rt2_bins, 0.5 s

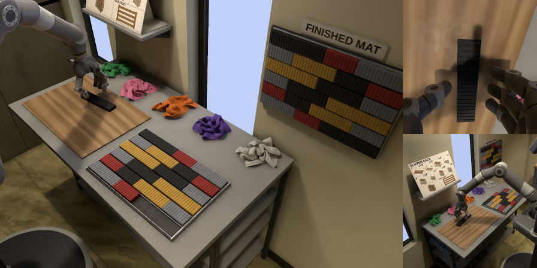R 587 382 77, 8 3 -100, 93 37 9, 59, tips 0 -42 176, 30 40 178, 0 40 178, -30 40 178. Base. Camera 292 -976 955, 42 62 -66, 83 -55 1

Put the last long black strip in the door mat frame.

0 133 113 112 128 128 128 156 128 128 128 128 128 128 128 128 128 128 128 128 128 128 128
